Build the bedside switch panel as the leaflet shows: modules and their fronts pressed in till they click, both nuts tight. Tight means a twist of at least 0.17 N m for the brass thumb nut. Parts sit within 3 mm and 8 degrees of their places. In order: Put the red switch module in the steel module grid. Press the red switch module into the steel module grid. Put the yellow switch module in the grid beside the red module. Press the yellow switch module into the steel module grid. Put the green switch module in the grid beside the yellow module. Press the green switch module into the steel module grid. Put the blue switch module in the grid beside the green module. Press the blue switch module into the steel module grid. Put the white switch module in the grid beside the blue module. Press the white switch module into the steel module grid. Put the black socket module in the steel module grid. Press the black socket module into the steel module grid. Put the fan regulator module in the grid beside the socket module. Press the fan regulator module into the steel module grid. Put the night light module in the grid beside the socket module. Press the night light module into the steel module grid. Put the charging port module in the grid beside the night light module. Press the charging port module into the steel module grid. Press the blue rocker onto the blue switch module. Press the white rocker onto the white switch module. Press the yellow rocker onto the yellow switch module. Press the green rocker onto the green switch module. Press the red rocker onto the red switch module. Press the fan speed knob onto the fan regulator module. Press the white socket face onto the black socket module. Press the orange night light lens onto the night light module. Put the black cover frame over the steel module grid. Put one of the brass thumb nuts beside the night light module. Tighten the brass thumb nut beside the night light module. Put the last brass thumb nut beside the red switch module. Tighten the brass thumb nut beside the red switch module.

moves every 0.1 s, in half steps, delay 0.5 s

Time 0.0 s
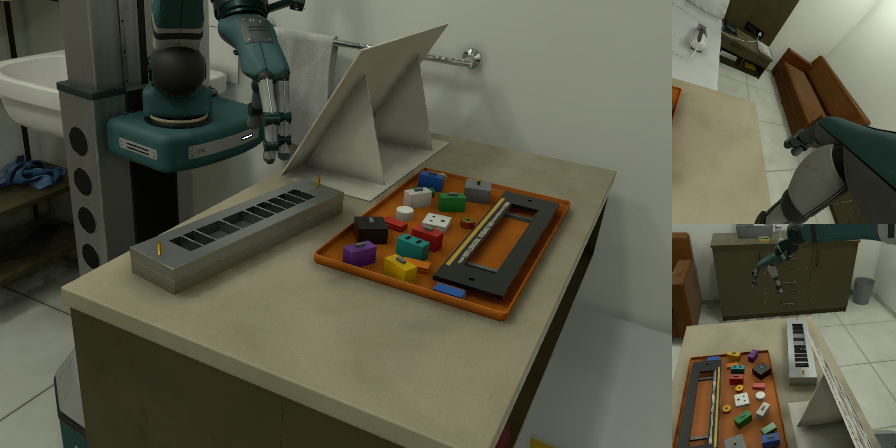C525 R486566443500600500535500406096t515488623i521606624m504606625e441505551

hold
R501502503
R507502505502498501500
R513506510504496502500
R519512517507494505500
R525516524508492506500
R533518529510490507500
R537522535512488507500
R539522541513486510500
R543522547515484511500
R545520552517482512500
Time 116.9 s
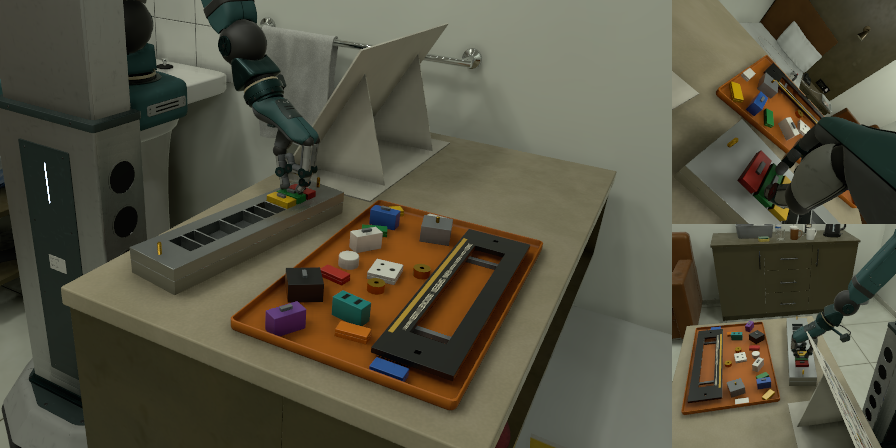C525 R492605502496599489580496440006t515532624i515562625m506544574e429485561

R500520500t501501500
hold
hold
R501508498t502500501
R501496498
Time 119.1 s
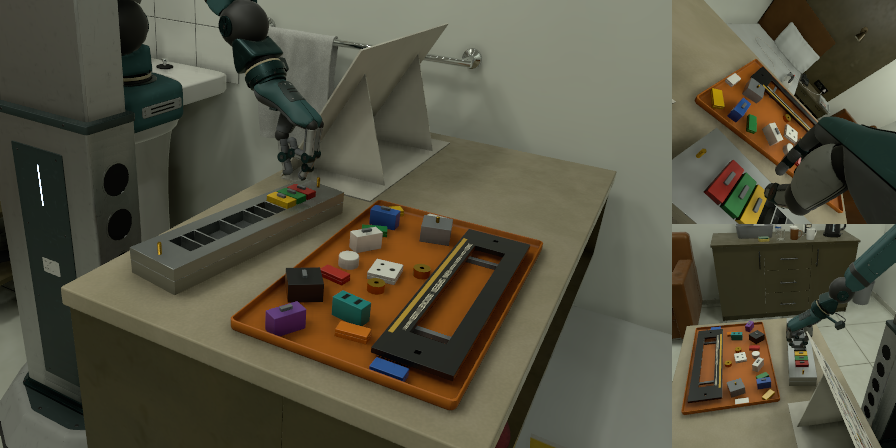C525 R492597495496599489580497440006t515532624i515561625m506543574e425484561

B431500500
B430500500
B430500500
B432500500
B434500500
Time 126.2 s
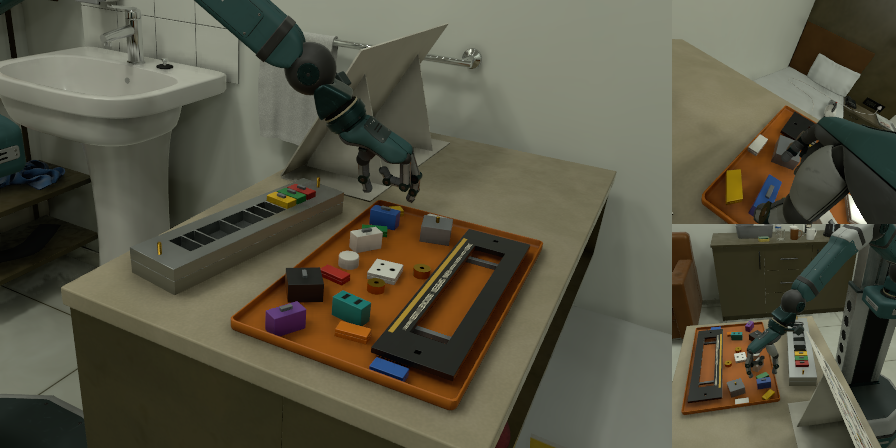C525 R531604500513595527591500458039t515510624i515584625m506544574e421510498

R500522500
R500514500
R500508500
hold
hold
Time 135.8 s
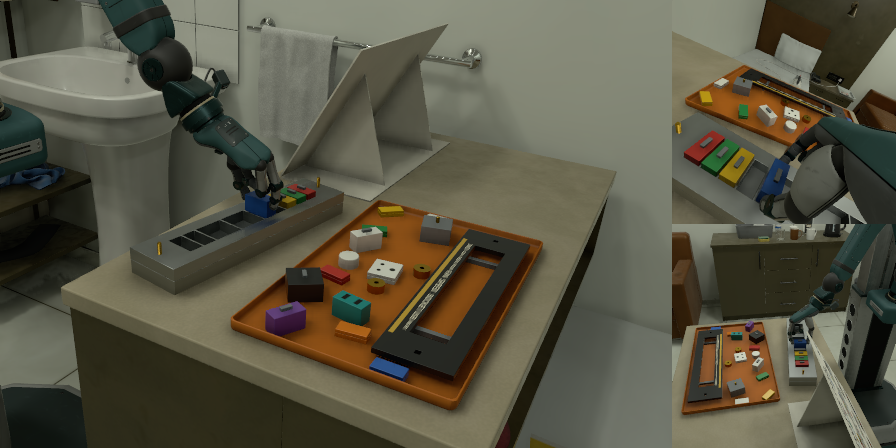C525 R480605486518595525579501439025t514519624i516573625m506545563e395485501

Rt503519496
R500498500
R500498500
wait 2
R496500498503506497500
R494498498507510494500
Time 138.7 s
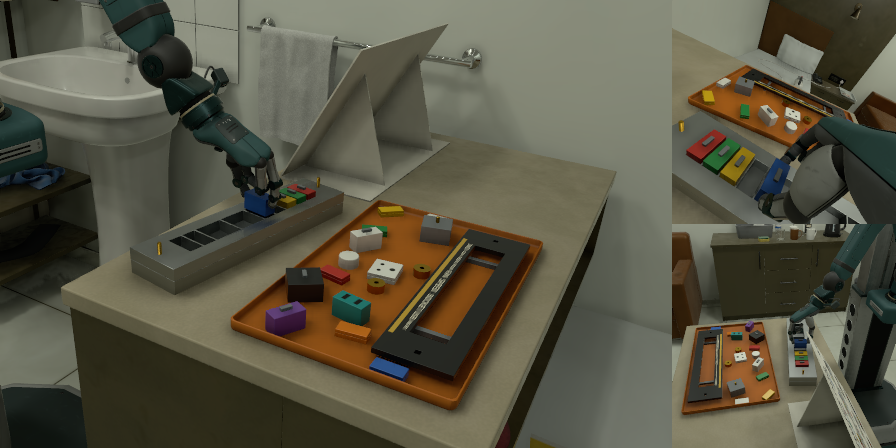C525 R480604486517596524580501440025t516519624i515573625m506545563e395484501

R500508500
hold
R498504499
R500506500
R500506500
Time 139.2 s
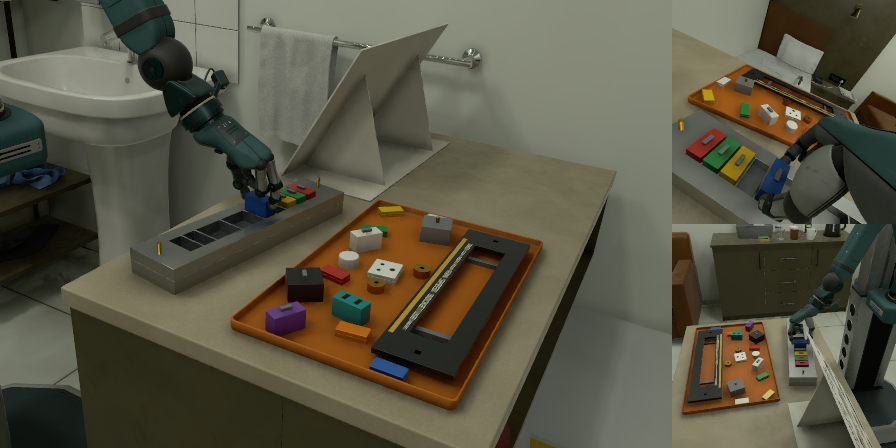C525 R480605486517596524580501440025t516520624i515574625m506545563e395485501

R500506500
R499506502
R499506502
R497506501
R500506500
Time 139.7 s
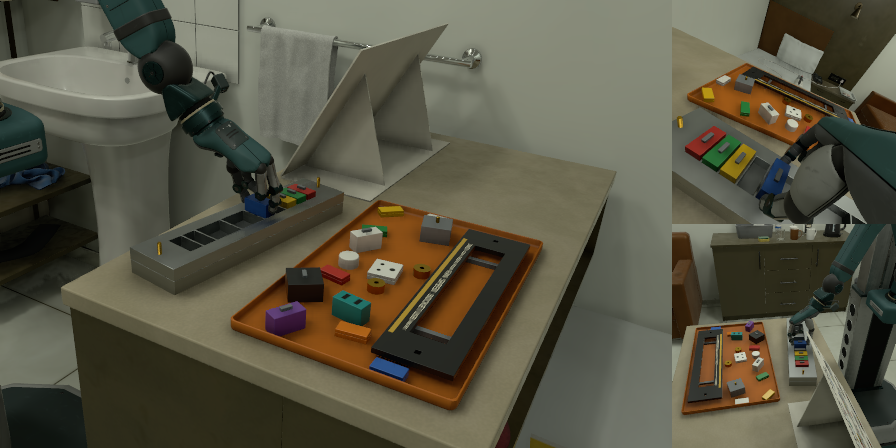C525 R480606486517596524580501440025t515520624i515574625m506545563e396485501

R500500500
hold
hold
hold
hold
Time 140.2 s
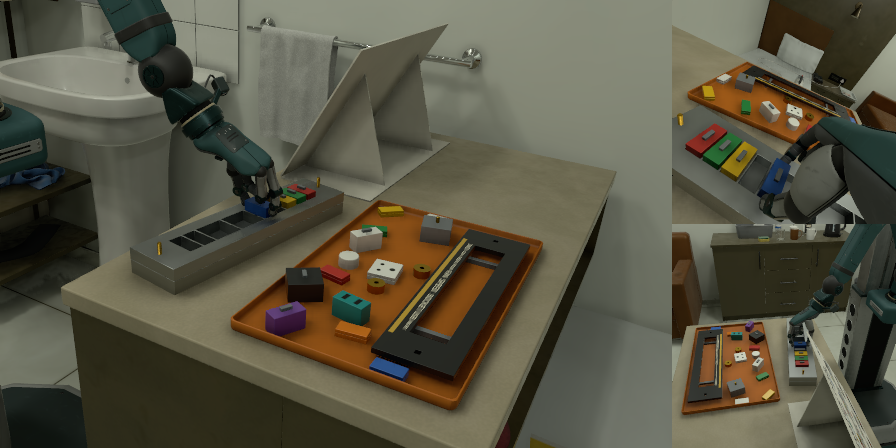C525 R480607486517596524580500440024t515520624i515574625m506545563e397486501

hold
Rt501518496i502481496
Rt500509499i501491499
Rt500499500i500501500
Rt500498500i500502500
Rt500496500i500504500
Rt500493500i500506500m500499503
Rt500494500m500499507
Rt500497500i500502500m500498507
Rm500500506
R499498502m500501505
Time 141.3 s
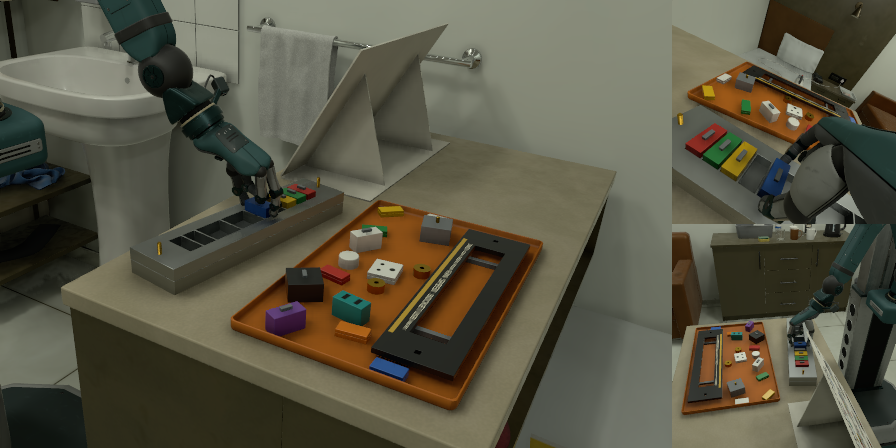C525 R480607486517596524580501440028t515518624i515577625m506545563e397486501

R499496502
R500490500m500500502
R500482500
R500478500
R502480501
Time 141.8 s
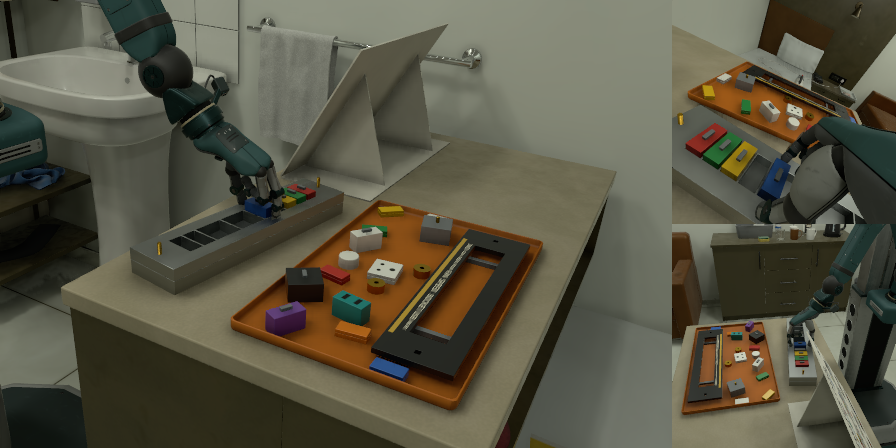C525 R480608486517596524580501440035t515512624i515581625m506543571e397486501

R504488502
R502496501
hold
hold
Rt500507500i500493500
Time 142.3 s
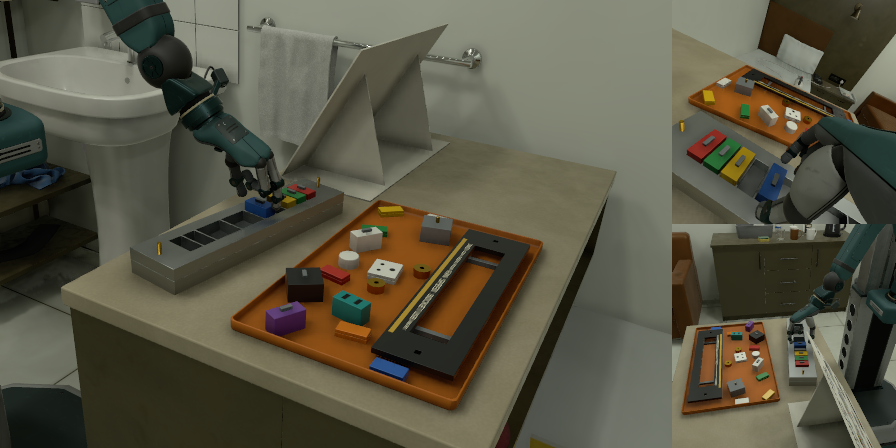C525 R480604486517596524580501440035t515512624i515581625m506543574e395484501

Rt500512500i500488500
Rt500511500i500488500
Rt500511500i500488500
Rt500510500
Rt500509500i500494500
Rt500504500i500496500
Rt500502499i500496499
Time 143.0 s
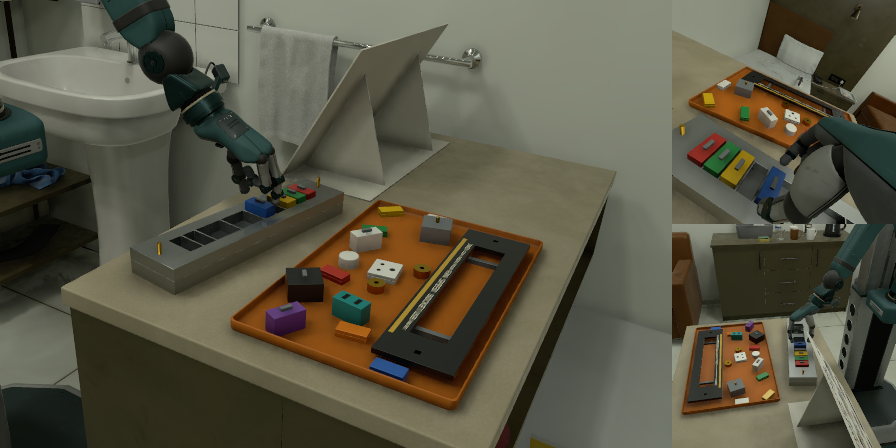C525 R480603486517596524580501440030t515516625i515577625m506543574e393484502

Rt501508497i502490497m500500498
Rt500501500i500499500m500500501
Rm500500501
hold
R500502500i500502500
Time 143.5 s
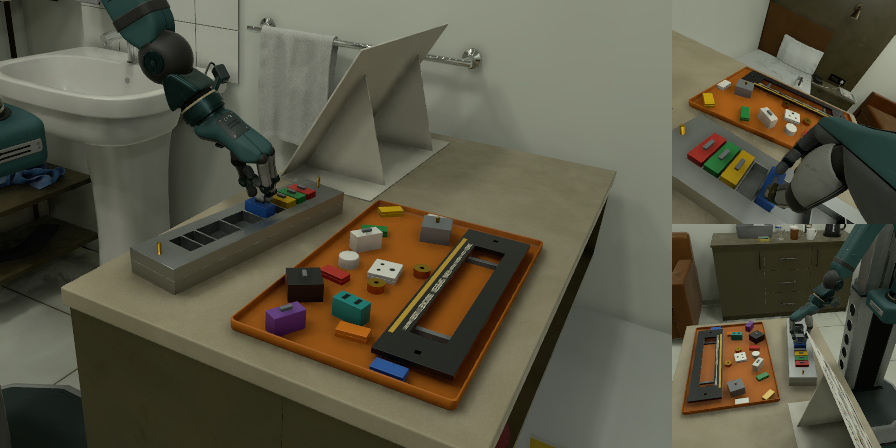C525 R480603486517596524580501440006t515532625i515562626m506543574e394484502

R500504500i500501500
R500506500
R499506502
R499504502
R500506500
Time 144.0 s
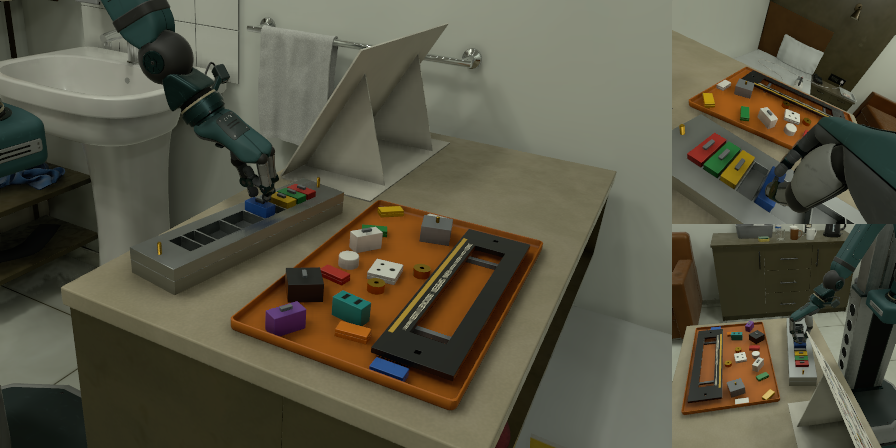C525 R480603486517596524580501440003t515534624i516559625m506543574e394484502

hold
R502508501
hold
R502510501
R502510501i499502501
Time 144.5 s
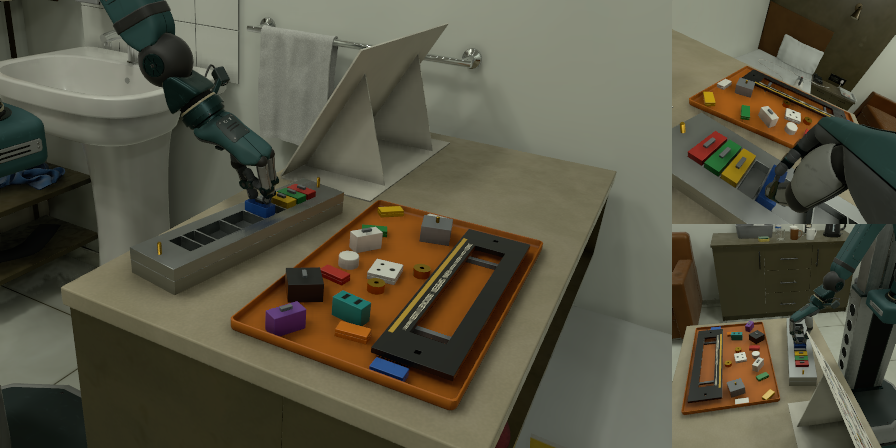C525 R480604486517596524580501440003t515534624i516560625m506543575e394484502

R502512501
R502512501
R500510500t501500500
R500512500i499502500
R500514500
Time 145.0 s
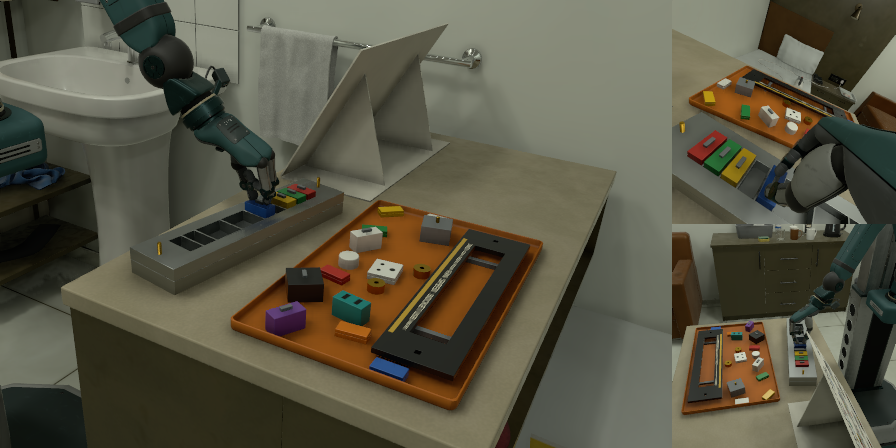C525 R480604486517596524580501440004t515533625i516559625m506543575e395484501

R500516500i499503500
R501518498
R501520498
R501522498
hold
R503522499t500501500
Ri500501500
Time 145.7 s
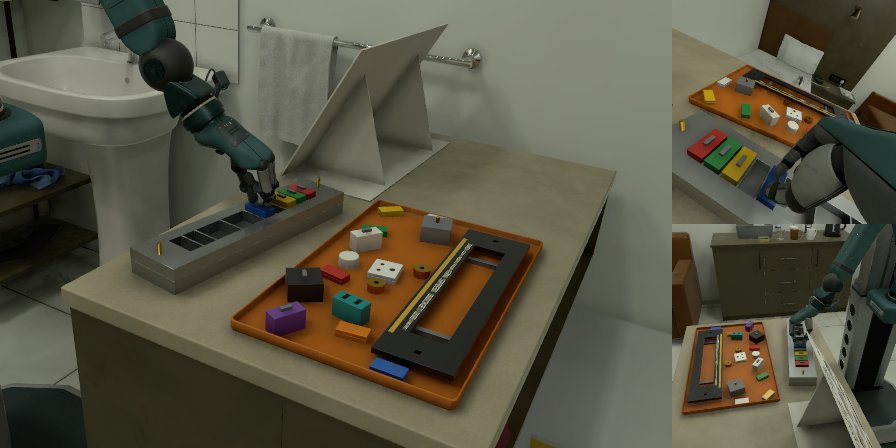C525 R480605486517595524580500440004t515533624i516560625m506543575e396485501

Rt500505499i500496499m500500498
Rt500509498i501493498m500500497
R501522498t501511497i502491497m500500497
R502518496t500506499i500497499m500500497
R502514496m500500497
R503504499t500507498i500498499m500500497
R503492497t500506499i500498500m500500497
R506476496t500504499m500500497
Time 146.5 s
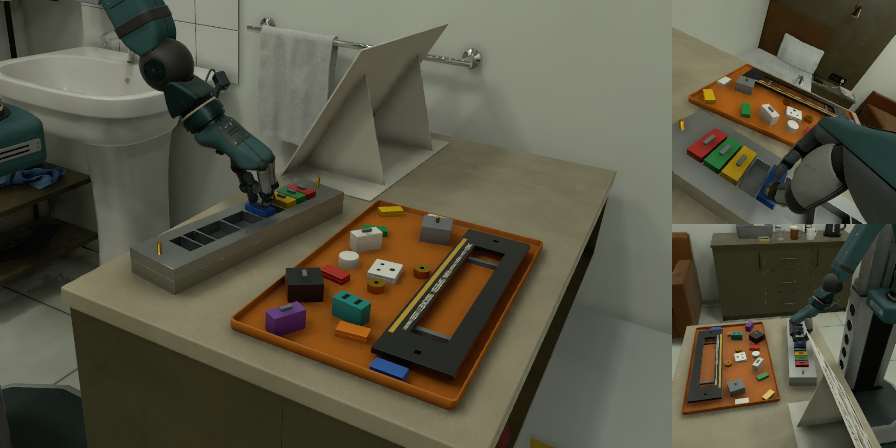C525 R480605486517596524580501440003t516533624i516557624m506544572e396485501

R508464492498500499500m500500497
R519468482496498500500t499495501i499506501m500500504
R500504500500500500500
Ri499505501
Rm500500502
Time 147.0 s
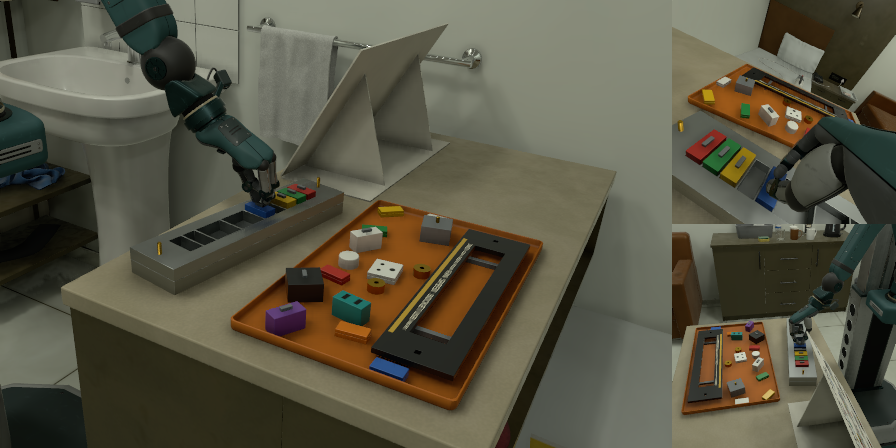C525 R481604486516596524580501440000t516538623i516555624m506544568e395485501

Rm500500502
R500500500m500500502
Rm500500502
B492500500
B478500500
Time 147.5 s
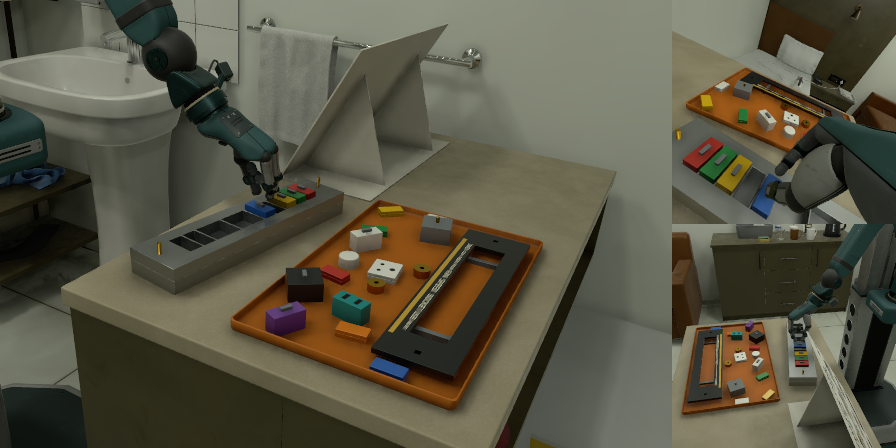C525 R481601485517596524580501440003t515534624i516560625m506544571e393484502

B464500501
B458500501
B462500500
B475500500
B489500502
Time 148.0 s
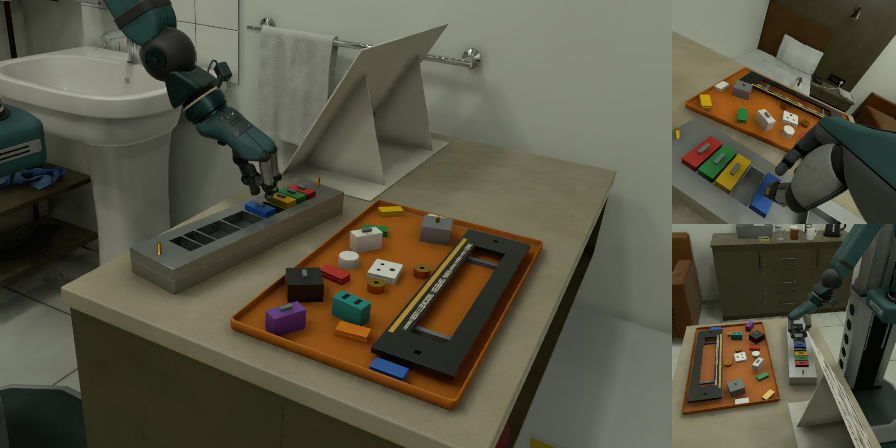C525 R481602484517596524580501440004t515533624i515561625m506544574e393484501

B494500509
B490500519
R499500497 B482499531
B475499541
R499500502 B470499549
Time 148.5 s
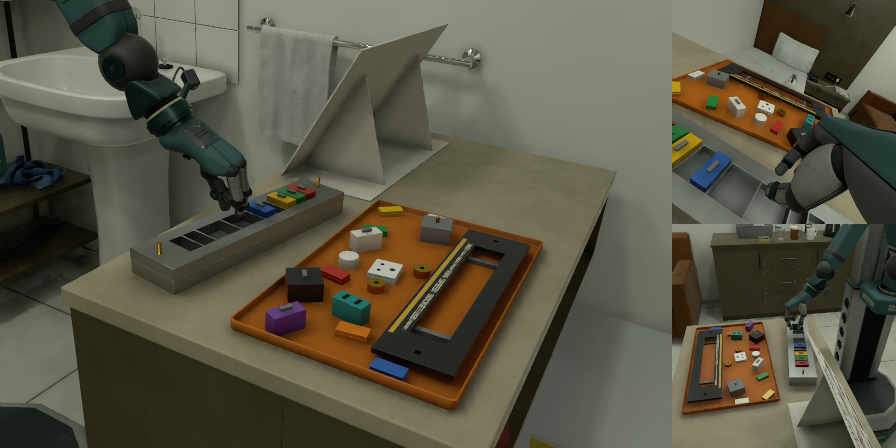C525 R472601468517596524580501441004t515533624i515561625m506544574e384484485

B465498557
B460498566
R500500500 B456497571
R500500500 B454497576
B452496580
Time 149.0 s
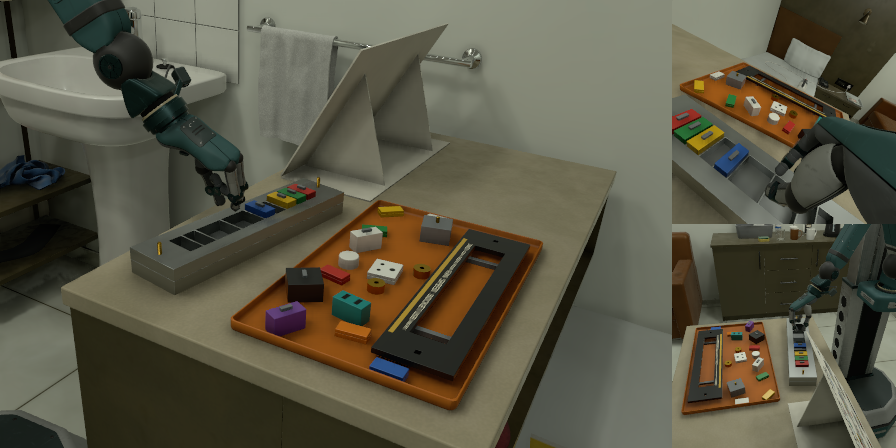C525 R469601474514596525586501449004t515533624i515561625m506544574e380484482

B451496581
B451496580
B451496578
B452496576
B455497572
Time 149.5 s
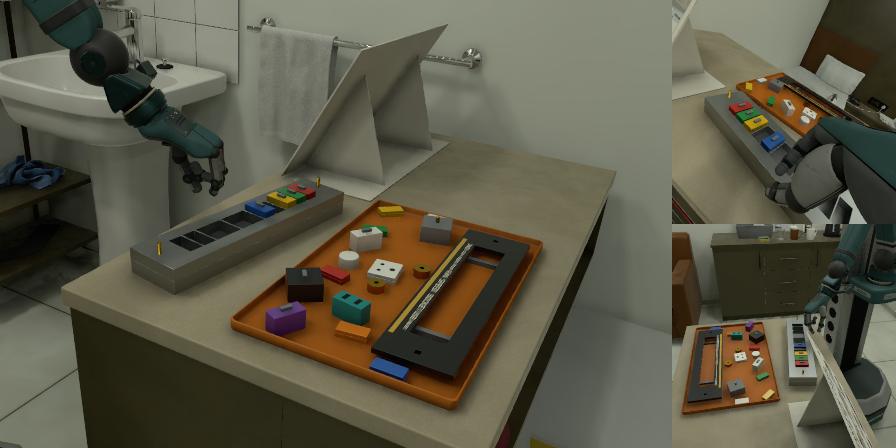C525 R460601485508596528595501470004t515533624i515561625m506544574e371484471

B459497566
B463497560
B468498552
B474498542
B480499532
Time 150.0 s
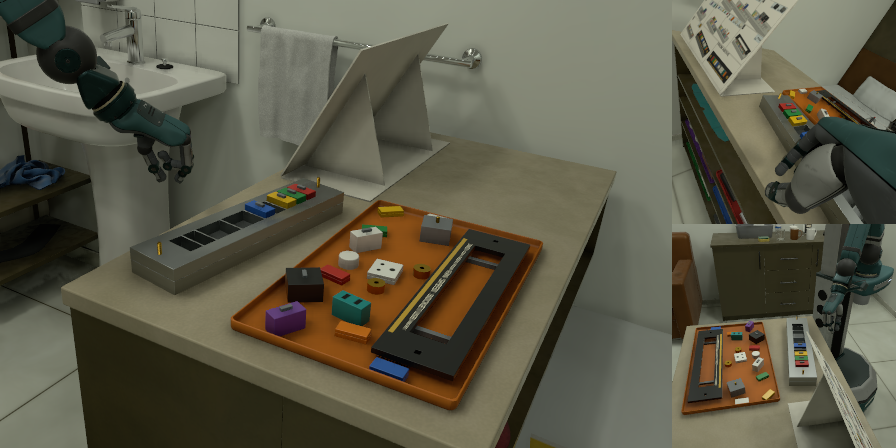C525 R443601495499596529600501502004t515533624i515561625m506544574e364484456

B486499522
R502500501 B492499513
R503500499
hold
hold
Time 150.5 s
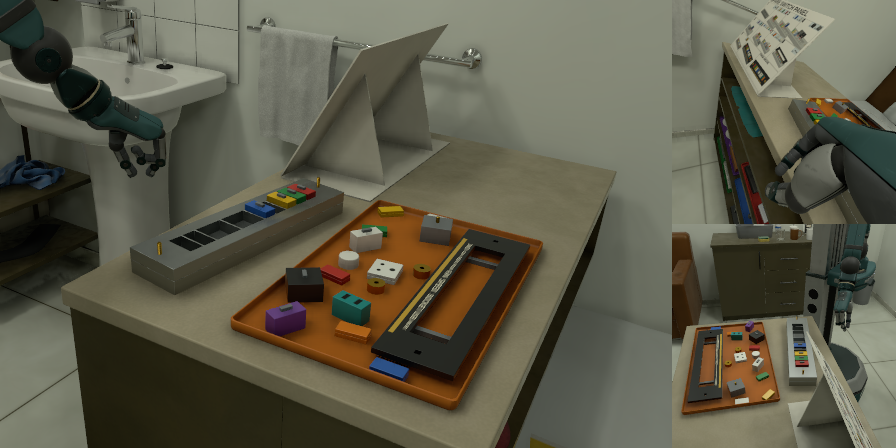C525 R431601499493596528597501522004t515533624i515561625m506544574e361484444

hold
hold
R502500501t500487500i500513500 B500500500
R505502498t500476500i499524500
R512502497498500499500i500521500
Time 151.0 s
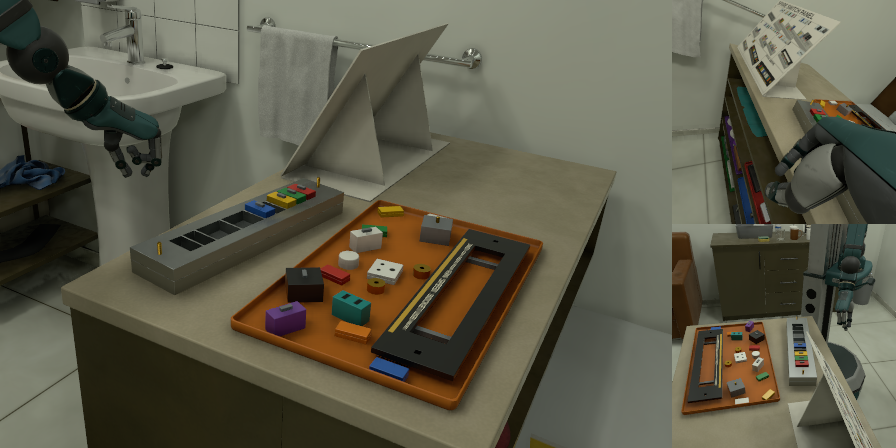C525 R430601499492596528597501525004t515533624i515561625m506544574e362484441

R517502496496498498500t500487500
R523500497494498498500
R528498495494498499500
R534500493494498499500
R543500492493498497500
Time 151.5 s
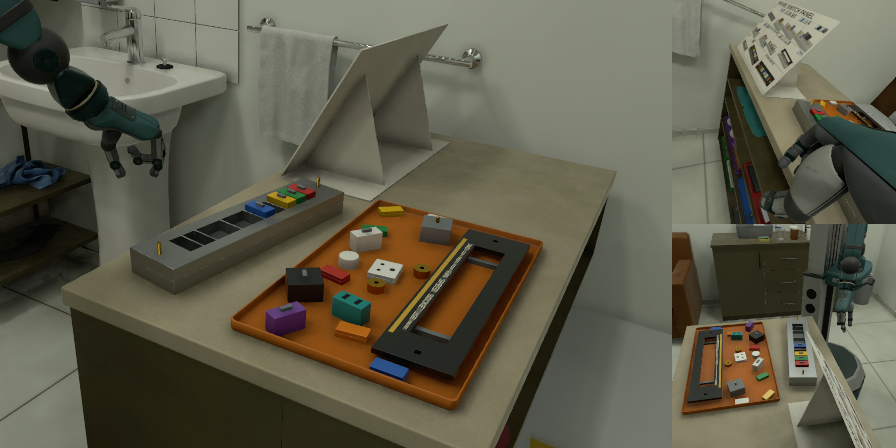C525 R431602499492596528597501525028t515517624i515578626m506544574e362484441

R550502491493496497500
R555502489491496496500
R560500486491496496500
R565500486491496496500
R565500484491496496500
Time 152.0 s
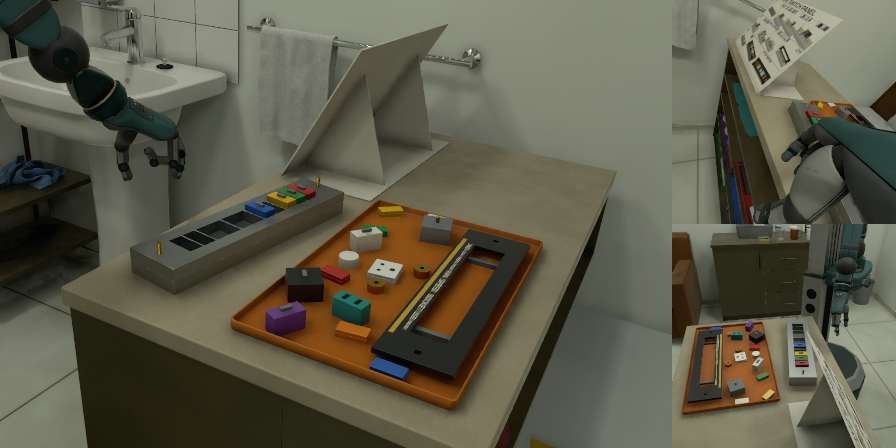C525 R438602497493597523596501527040t515509624i515584625m506544574e365485442

R568504483491496496500
R570502484491496496500
R572500485491496496500
R572500483491494496500
R573502481491494496500
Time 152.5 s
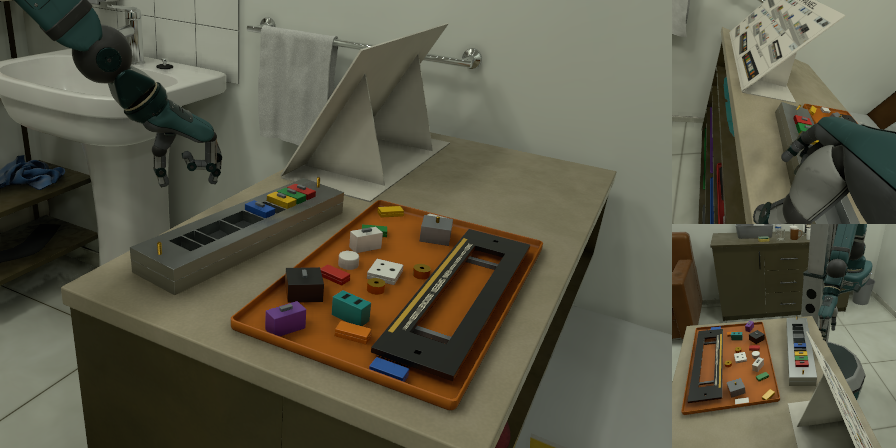C525 R453602494495599514595501530040t515509624i515584625m506544574e373489443

R576502480491496496500
R578500481492496494500
R575500482492494494500
R572502483493494495500
R570504484493496497500
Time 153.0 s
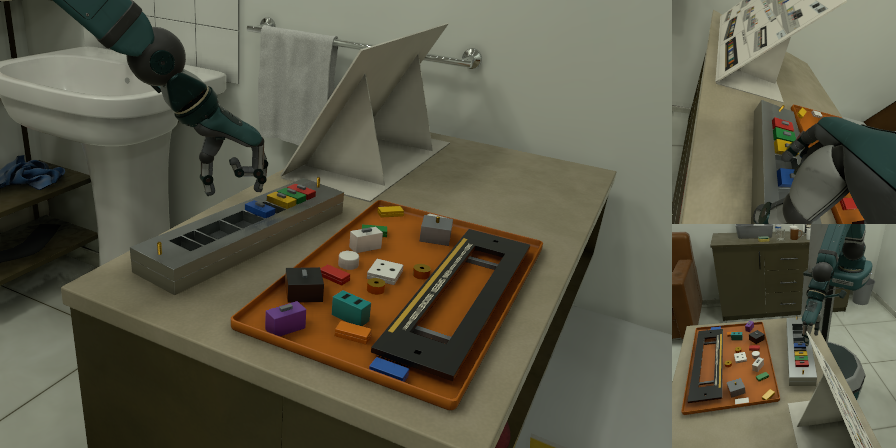C525 R470603491497600506594501534040t515509624i515584625m506544574e383496444

R568506483493496497500
R565506484493496495500
R561504489495496496500
R559500488495496496500
R557500488495496496500
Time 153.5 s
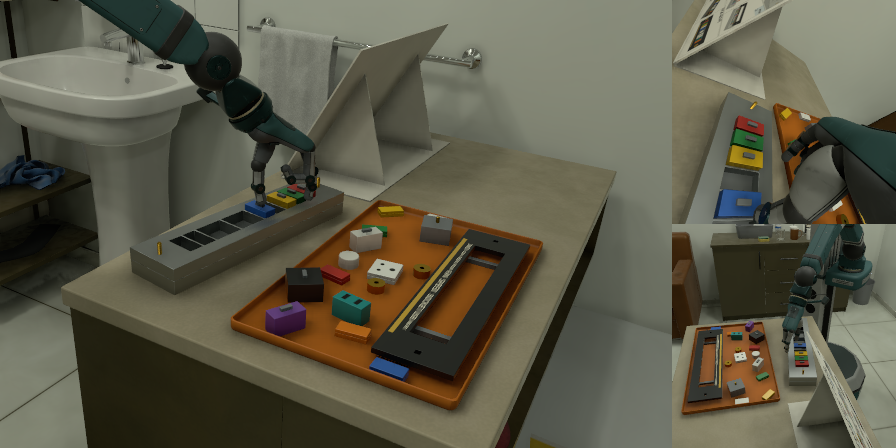C525 R492603486500600498592501539040t515509624i515584625m506544574e394507444

R550500489495496496500
R545502491495496496500
R540502493
R534502493497498497500
R527502494
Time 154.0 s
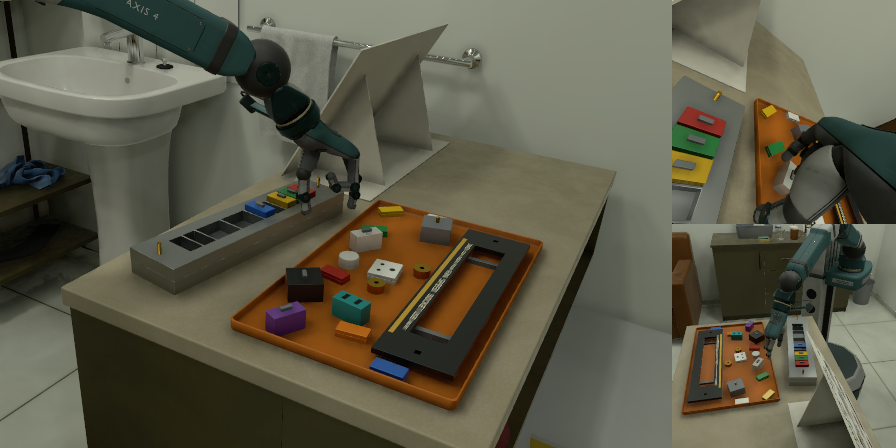C525 R509604482503600492591501542040t515509624i515584625m506544574e403520444

R519500495
R515500495498500499500
R508498497
R503498499
hold
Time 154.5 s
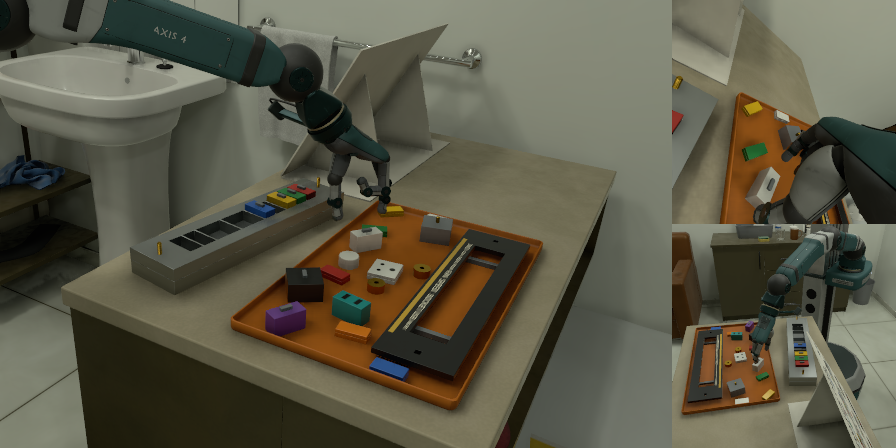C525 R520605480505599489589500545040t515509624i515584625m506544574e410533444

hold
hold
R501506498
R499512497
R498520495
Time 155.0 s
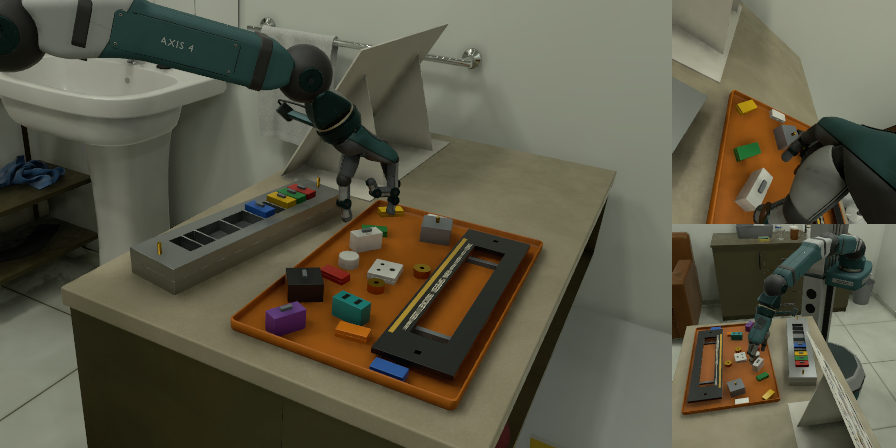C525 R522604479506599488589500545040t515509624i515584625m506544574e411539444

R497526497501500498500
R499530497
R501528498
R501522498
R500514500
R500506500
hold
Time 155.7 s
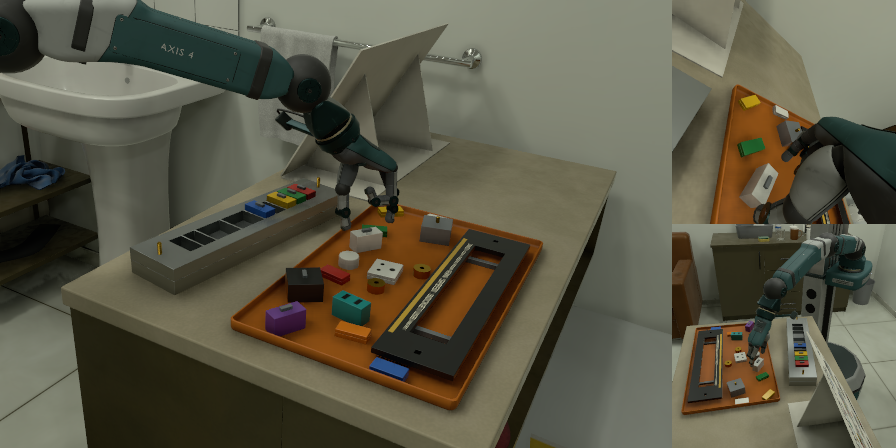C525 R522608479506599488589500545040t515509624i515584625m506544574e412539443

R500500500
hold
Rt500506500i500495500
hold
Rt500505500i500495500
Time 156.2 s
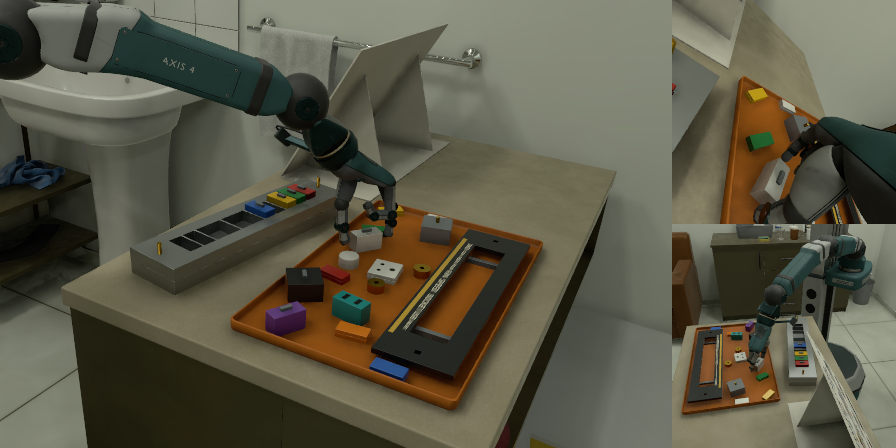C525 R522613478506599488589500545040t515509624i515584625m506544574e412541443

Rt500504500i500495500
Rt500503500i500495500
Rt500503500i500495500
Rt501504500i500495500
Rt501500500i499500500
Rt501507499i501493499m500500499
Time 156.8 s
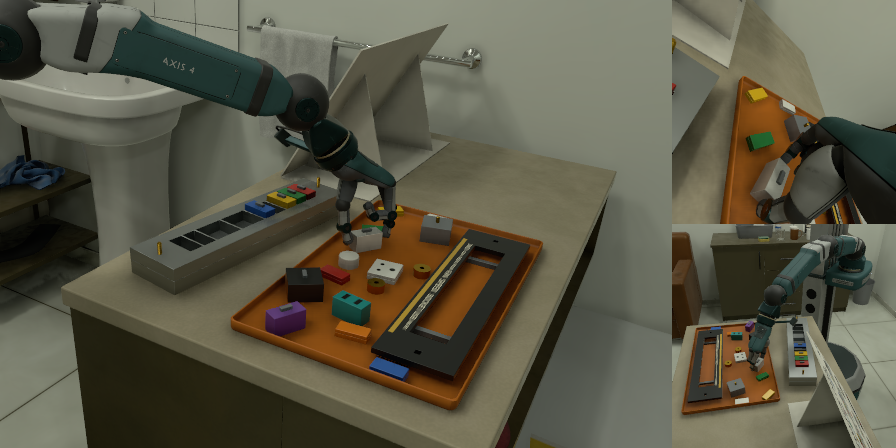C525 R522614478507599488589500545032t515515624i515579625m506544574e412541444

Rt501514497i502486497m500500497
Rt501520496i503481495
Rm500500497
Rt501520496i502480495m500500497
Ri501481496m500500497
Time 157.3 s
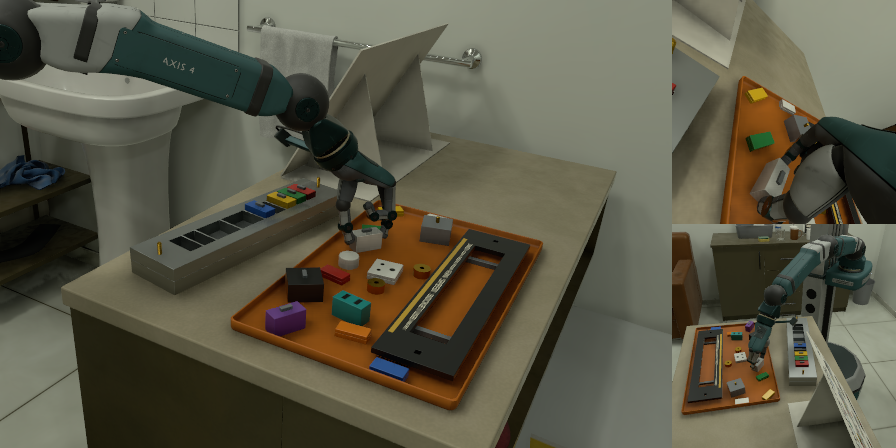C525 R522614478507599488589500545027t515517625i515575626m506544574e412541444

Rm500500497
hold
R500496500m500500497
R500490500
R499480502m500500497
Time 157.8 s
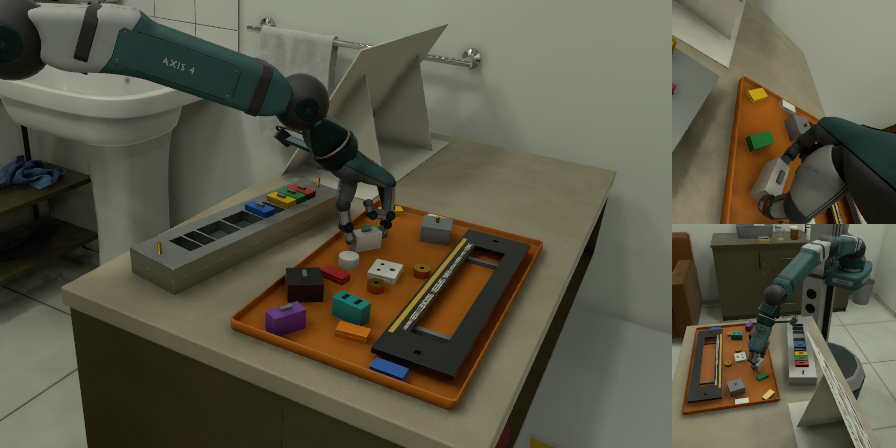C525 R522614478507599488589500545025t515519624i516573625m507544570e412541443

R497470501
R498462499
R497458497m500501499
R493454486500502500500
R488454471499504502500
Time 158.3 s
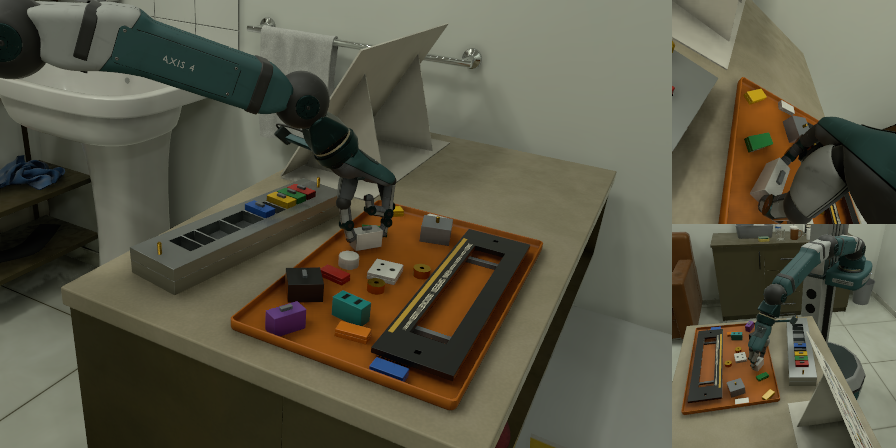C525 R522612478507599488589500545025t515519624i515573625m507544565e412541443

R480460455500506500500
R471472440500508500500
R462482432500508500500
R454488428499508502500
R446490427499510502500
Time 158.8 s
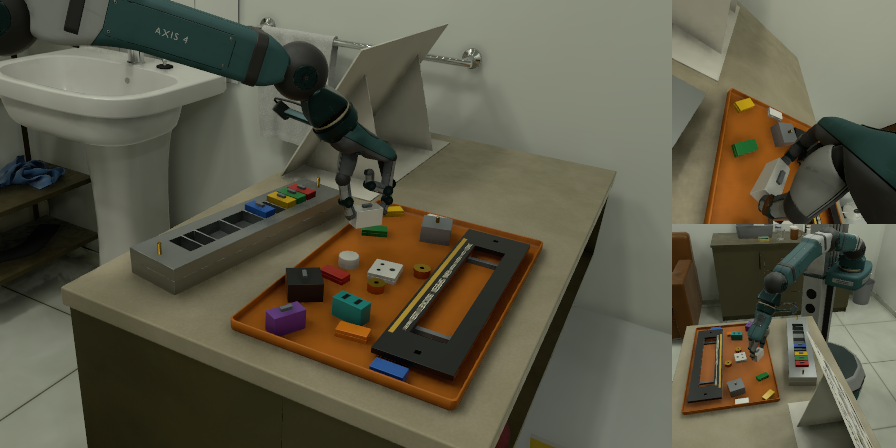C525 R522603477507599488590499545025t515519624i515573625m507545563e410534443

R438492430499510502500
R433494432499508502500
R432498434499508502500
R430500440499508502500
R426502445499508502500
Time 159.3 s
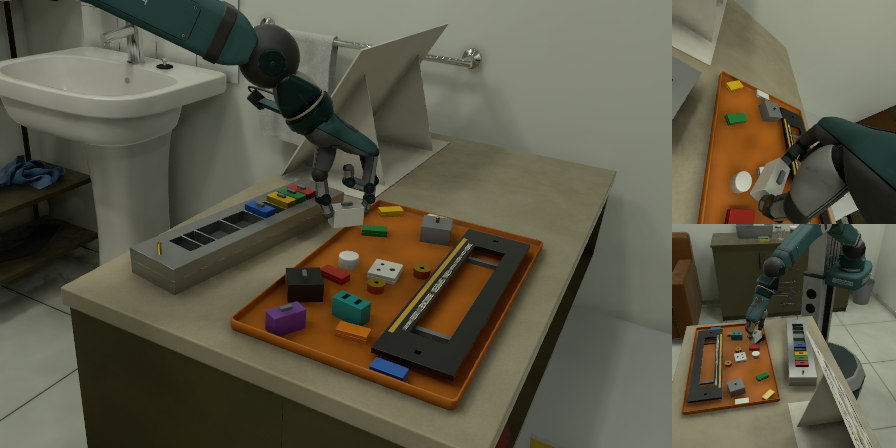C525 R512596460506599488593499538025t515519624i515573625m507545563e403516435

R425502446499506502500
R426502449499506502500
R428502454499506502500
R431500462499506502500
R436502466
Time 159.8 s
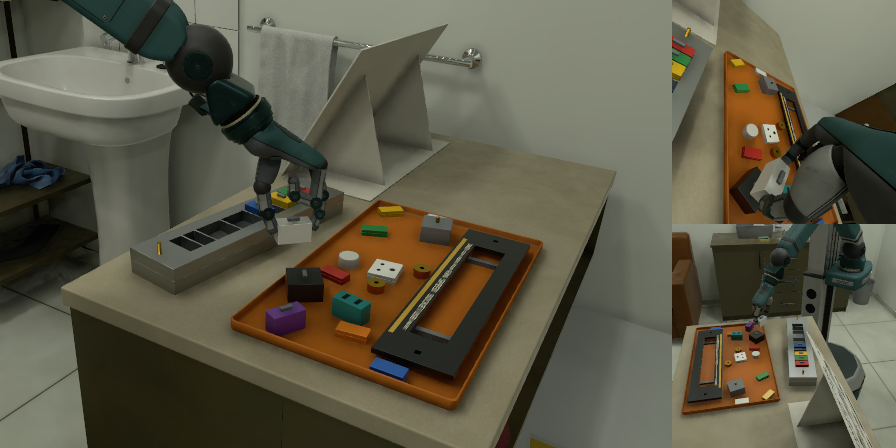C525 R494595443505599487595499530025t515519624i515573625m507545563e391499428

R441506470500504500500
R446506479500504500500
R454504485
R463504489499502502500
R471504492501502503500
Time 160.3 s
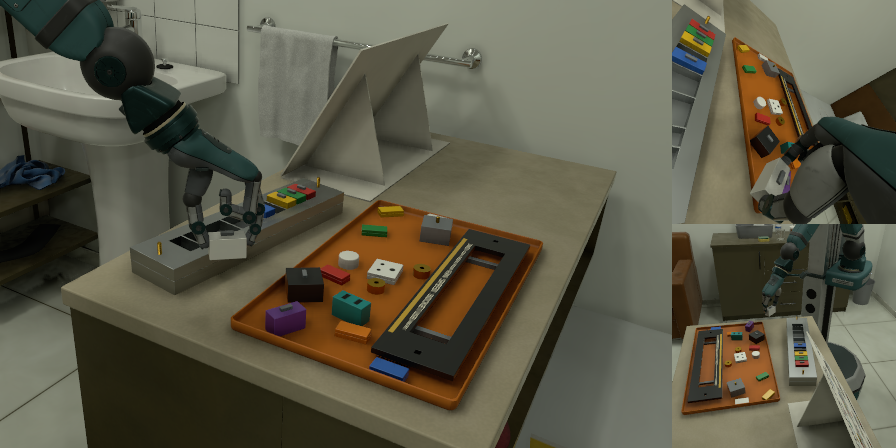C525 R476595433504599487597500525025t515519624i515573625m507545563e378489423

R480502496
R486502496
hold
R498500499
R498500499500500500500
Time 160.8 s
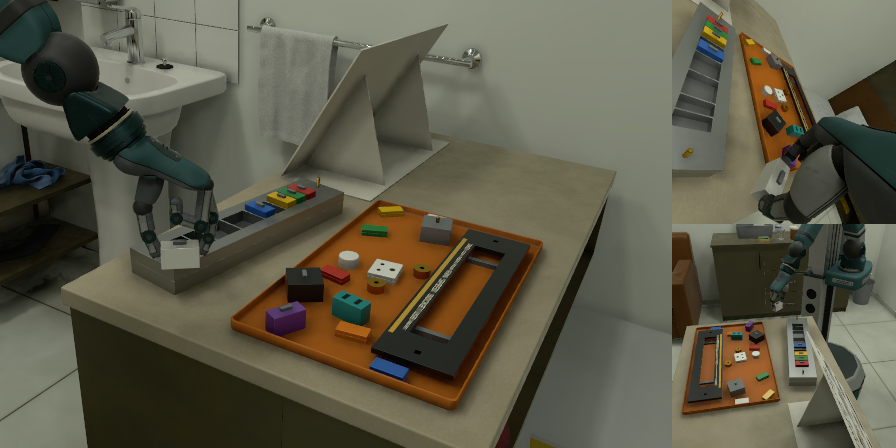C525 R462597427504599486597499522025t515519624i515573625m507545563e369484421

hold
B500500499
Rt500520496 B505500492
B512500478
R499498502 B521499463
B529499449
